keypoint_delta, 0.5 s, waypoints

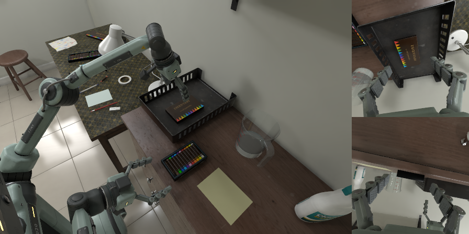R -58 598 243, 76 38 52, -57 0 82, 108. L 0 490 529, 23 96 16, -60 1 80, 104. Camera 1579, 0 78 63, 100 0 0

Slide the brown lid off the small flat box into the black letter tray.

R475438484478547484478549484 L488478494500500500500500500
